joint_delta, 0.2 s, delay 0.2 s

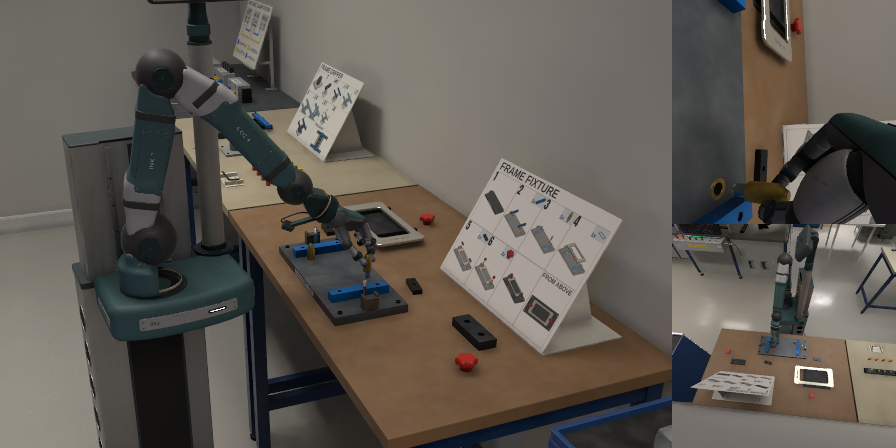R joints -77 3 138 -11 -49, 181 449 90, 52 24 -82, -41 91 1, 5, tips 15 32 124, 16 59 125, 7 45 63. Torso joints 549. Base. Camera 1540 -321 807, -83 42 -38, 45 89 0

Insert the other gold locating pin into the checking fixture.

R503542508453504495t502517494i502484494m500500500 B500500500
